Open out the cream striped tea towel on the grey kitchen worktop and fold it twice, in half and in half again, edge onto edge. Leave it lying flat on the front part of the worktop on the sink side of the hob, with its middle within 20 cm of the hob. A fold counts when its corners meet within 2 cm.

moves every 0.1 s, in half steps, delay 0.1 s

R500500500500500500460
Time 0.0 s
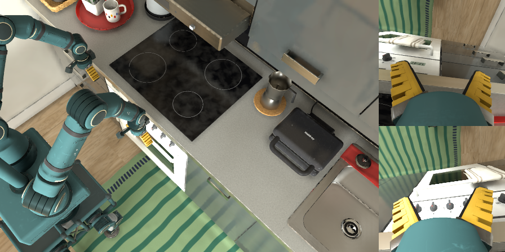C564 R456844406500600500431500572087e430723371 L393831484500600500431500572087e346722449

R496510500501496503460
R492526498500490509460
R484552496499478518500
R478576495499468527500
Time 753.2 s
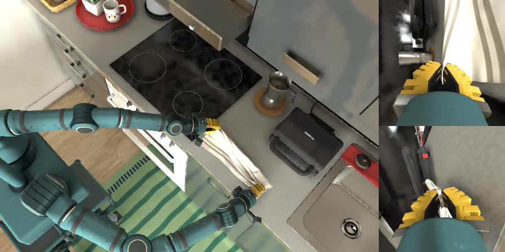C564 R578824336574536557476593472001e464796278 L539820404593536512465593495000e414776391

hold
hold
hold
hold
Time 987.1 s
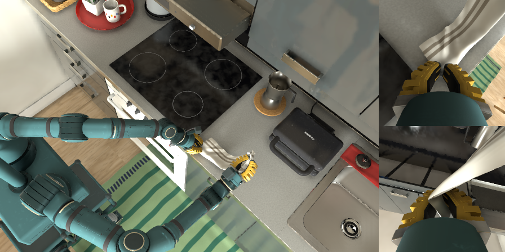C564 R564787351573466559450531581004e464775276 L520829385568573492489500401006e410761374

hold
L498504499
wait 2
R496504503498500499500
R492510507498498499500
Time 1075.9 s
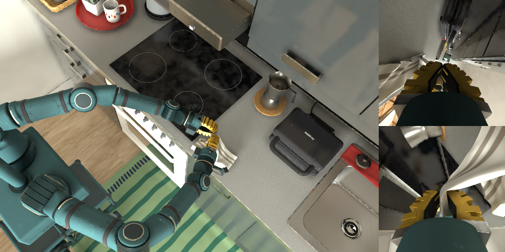C564 R534807383534514593476597494004e465766281 L535810395591520464524403506000e410776414

hold
hold
hold
hold
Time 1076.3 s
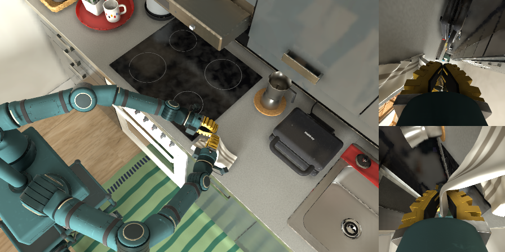C564 R534807383534514593476597494004e465766281 L535810395591520464524403506000e410776414

hold
hold
hold
hold
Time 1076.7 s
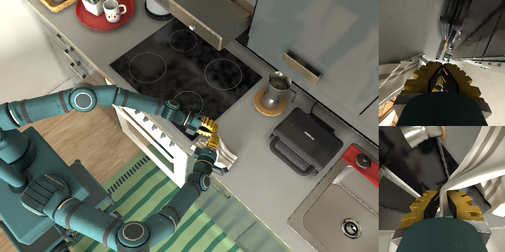C564 R534807383534514593476597494004e465766281 L535810395591520464524403506000e410776414

hold
hold
hold
hold
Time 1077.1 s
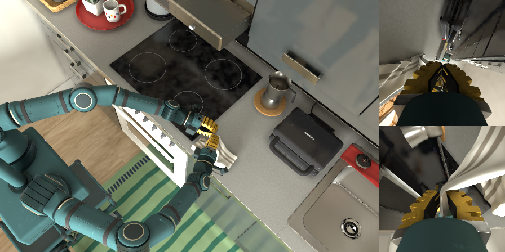C564 R534807383534514593476597494004e465766281 L535810395591520464524403506000e410776414

hold
hold
hold
hold
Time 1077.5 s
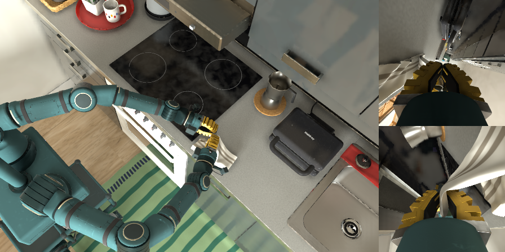C564 R534807383534514593476597494004e465766281 L535810395591520464524403506000e410776414

hold
hold
hold
hold
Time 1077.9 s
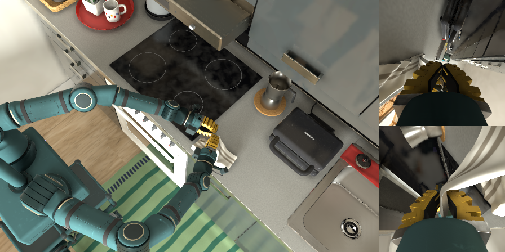C564 R534807383534514593476597494004e465766281 L535810395591520464524403506000e410776414

hold
hold
hold
hold
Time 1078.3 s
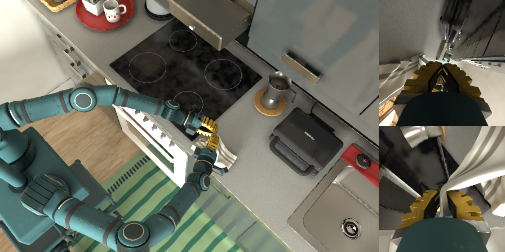C564 R534807383534514593476597494004e465766281 L535810395591520464524403506000e410776414

hold
hold
hold
hold
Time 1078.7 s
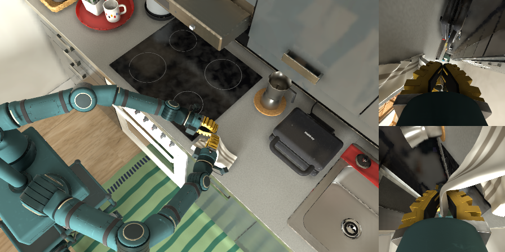C564 R534807383534514593476597494004e465766281 L535810395591520464524403506000e410776414

hold
hold
hold
hold
